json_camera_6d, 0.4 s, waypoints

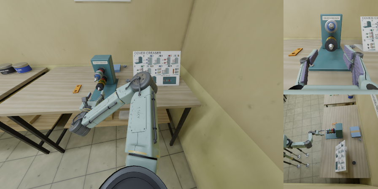R -308 -1 640, -7 -64 76, 100 -4 5, 76. Base. Head -12 40. Camera 507, 0 -76 -64
{"arm": {"position": [-0.308, -0.001, 0.640], "rotation": [0.000, -0.765, -0.644, 0.998, -0.044, 0.052], "gripper": 0.076}, "base": [0.000, 0.000, 0.000], "head": [-0.202, 0.700]}

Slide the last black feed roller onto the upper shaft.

{"arm": {"position": [-0.282, -0.055, 0.583], "rotation": [0.300, -0.857, -0.419, 0.953, 0.291, 0.085], "gripper": 0.076}, "base": [0.000, 0.000, 0.000], "head": [-0.201, 0.700]}
